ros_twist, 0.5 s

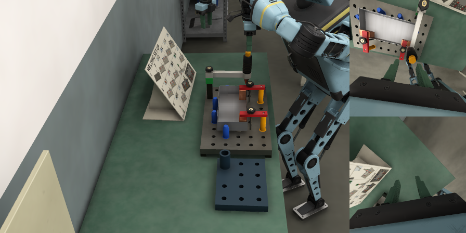R 387 -401 237, 0 0 -100, -91 -40 0, 40. L 408 37 313, 0 0 -100, -50 -86 0, 45. Base. Camera 1297 1445 1165, -28 -76 -59, -91 40 -7

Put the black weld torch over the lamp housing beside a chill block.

right_twist: {linear: {x: 0.000, y: 0.000, z: 0.000}, angular: {x: 0.00, y: 0.00, z: 0.00}}
right_gripper: {position: 0.040}
left_twist: {linear: {x: 0.016, y: 0.177, z: 0.004}, angular: {x: 0.00, y: 0.01, z: 0.00}}
left_gripper: {position: 0.045}
cmd_vel: {linear: {x: 0.000, y: 0.000}, angular: {z: 0.000}}
